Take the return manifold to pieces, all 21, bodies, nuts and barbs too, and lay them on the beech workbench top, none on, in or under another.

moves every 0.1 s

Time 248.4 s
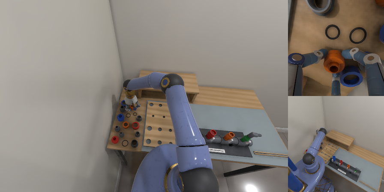C552 R479703381500600500401500516035t500472646i520510645m477513645e531594339

Rt500499500i501500500m499500500
Rt500499500i501501500m499500500
Rt500498500i501501500m498500500
Rt500497500i502501500m498501500
Rm498501500
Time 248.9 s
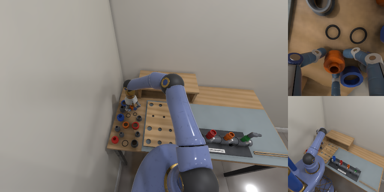C552 R479704381500600500401500515040t500469646i522512645m475514645e531594339

Rt500499500
Ri504503501m498501500
Rt500499501i505503502m498501501
Ri505504502m498502501
hold
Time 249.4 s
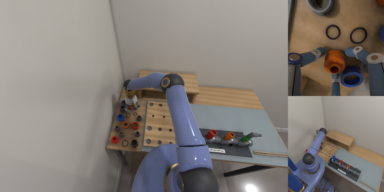C552 R479703381500600500401500515048t500467647i528515647m472516646e531594339

Rt500499500
hold
R500498500m499500500
R501486500
R502472499
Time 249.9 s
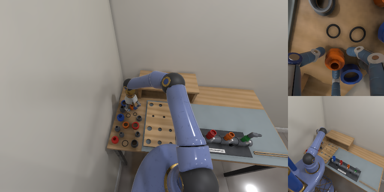C552 R480700381500600500401500515050t500466647i529516647m471517646e532593338

R508458496500501500500e514471493
R515451493500502500500e521464489
R527452488500503500500e528459485
R533461483499504500500e527460482
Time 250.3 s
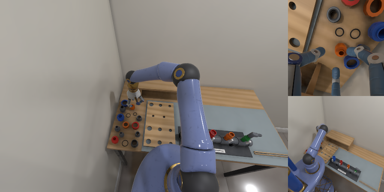C552 R487681377500600501402499519051t500466647i529516647m471517646e540578334

R525477487e509467483
R510492495499502499500e486478487
Re473484489
Re471487489
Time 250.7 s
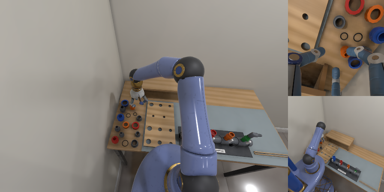C552 R492677375500600500402500521051t500466647i529516647m471517646e538567327

Re471488488
Ri501501500e472490488
R513496494500501500500t500499500i502501500m499501500e486485486
R533490484500504500500
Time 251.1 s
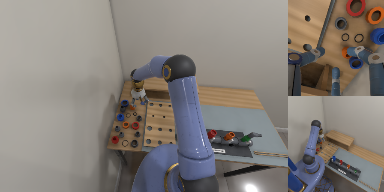C552 R496676373500600500403500523052t500466647i530517647m471517646e528561322

R549488477500506500500
R553490475499507500500t500499500
R553492474499508500500
R553492474499507499500
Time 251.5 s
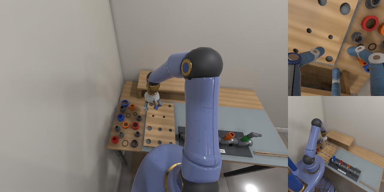C552 R514673364499600501405499532054t500465647i530517647m470517646e538550313

R554493474499507499500
R553493475499507500500
R553493475499507500500
R554492475499507499500
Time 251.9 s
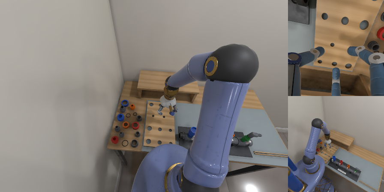C552 R539669352499600500409499542054t500465647i530517647m470517646e548543304

R553492475499508499500
R553493475500508499500
R553493475500507499500
R553492475499507499500
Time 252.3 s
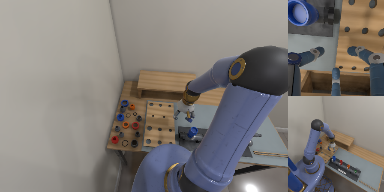C552 R561666342500600501414500552054t500465647i530517647m470517646e556538294

R553492475499507500500
R553493474499507500500
R553493474499507499500
R553493475499508499500
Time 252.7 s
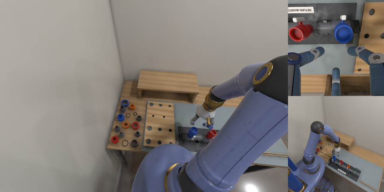C552 R583663331500600500420500560054t500465647i530517647m470517646e563536286

R550493477503507499500
R545493478508506499500
R538494479514505499500
R532496481520505499500
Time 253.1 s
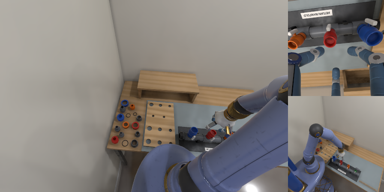C552 R601661323500599515426490566054t500465647i530517647m470517646e567535276

R530497483522504498500
R528497483522504498500
R526497484521503499500
R527498484522503499500
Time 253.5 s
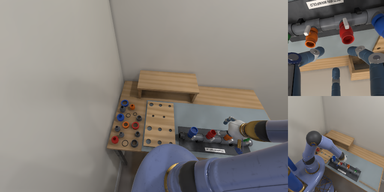C552 R612659317504590544429471564054t500465647i530517647m470517646e576535259

R530497484524504500500e541532411
R533496483527504500500e538550394
R535494482529504500500e528567392
R536495481530503500500e517581399
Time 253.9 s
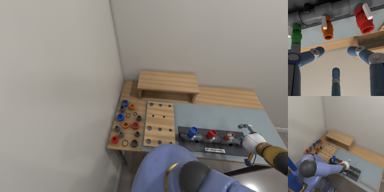C552 R626657311507567574433449553054t500465647i530517647m470517646e590554221

R536496481530503501500e506588415
R536499481530503501500e499594431
R535501482530503502500e496595449
R535506482529502502500e494600464
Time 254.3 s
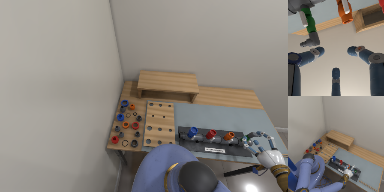C552 R641655304509531595436429529054t500465647i530517647m470517646e591590192

R534518483528501502500
R530529485525501502500e494601495
R519536491517501502500e496579505
R509534496509501501500e498549508
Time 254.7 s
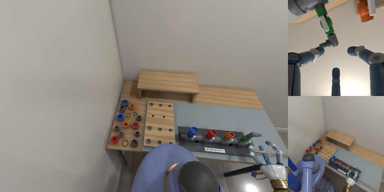C552 R651666298509502600437422507054t500465647i530517647m470517646e589628188

R502520500e501521506
Re501505502
R500501500
R500500500
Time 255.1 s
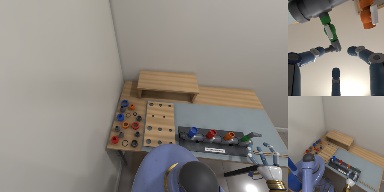C552 R652669298509500600437422506054t500465647i530517647m470517646e590633190

R501499503
R501499511
R502499519
R503499525
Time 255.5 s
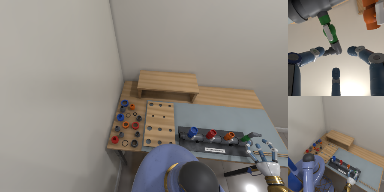C552 R652669304509500600437422506054t500465647i530517647m470517646e591634191

R503499527
R502499525
R501500519
R501500510
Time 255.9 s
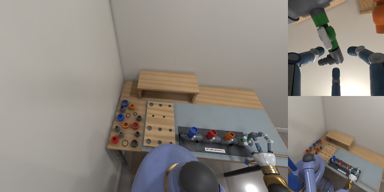C552 R653669313509500600437422506054t500465647i530517647m470517646e596636196

hold
hold
Rt500504500i496498500m503498500
Rt500510500i491495500m508495500
Rt500512500i489494500m510494500
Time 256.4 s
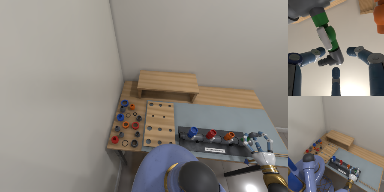C552 R653669313509500600437422506047t500469647i527516647m472516647e596637196

Rt500512500i489494500m510494500
Rt500512500i489494500m510494500
Rt500502499i498499499m501499499
R499499501t500509495i488492493m511494494
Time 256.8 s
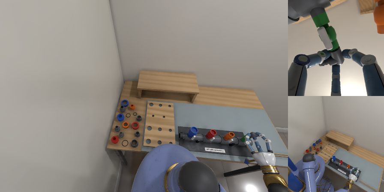C552 R653669313510500600437422506028t500478648i519512648m481511647e596637196

Rt500520488i475485482m523487484
Rt500527484i468481475m530483478
Rt500520489i476486484m522489486
Rt500520490i476485484
Rt500523488i473483481m525487484
Rt500525485i470482477m528486480
Rt500526485i470481477m529485480
Rm529486480
hold
R500497500
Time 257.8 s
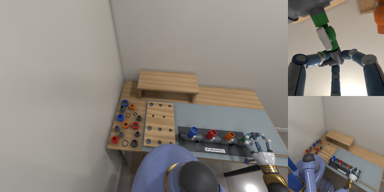C552 R653669313509500600437422506024t500479645i517510646m483509645e596637196

R500495500
R500493500
R500491500
R500491499t500525486m527486481
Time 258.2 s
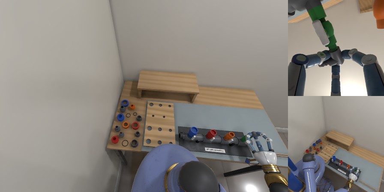C552 R653666313509500600438422506024t500479645i518510646m484509644e596635196

R500489499t500519490i476485484m521490488
R499487500t500518492i478486486m519491490
R499488501t500518491
R500492500m519491489
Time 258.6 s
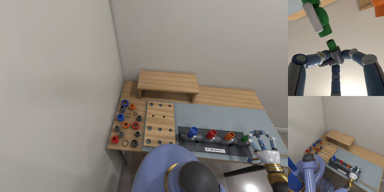C552 R653662313509500600438422506024t500479646i518510646m483509645e596632195

hold
hold
hold
R497486502498500499500e498491496
R492472504494500498500e498477493
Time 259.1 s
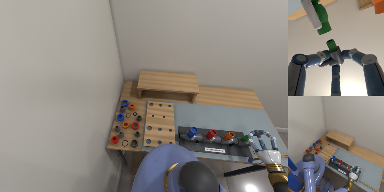C552 R653659313509501600437423507024t500479646i518510646m483509645e596631194

R482470509485499496500e500452491
R473477514478499495500t500519490i476484484m521490488
R467489517474498494500t500522488i473482481m524489485
R465498518472497494500t500524486i471481478m527487482
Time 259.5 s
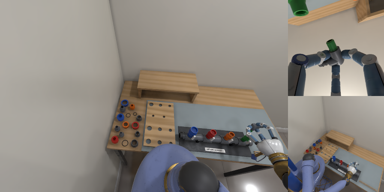C552 R643651318509528595432432527024t500479645i518510646m484509645e598604194

R466504518472496494500t500525486i469480476m528486481
R466506518472495495500
R465507518472494496500
R465507519472494496500
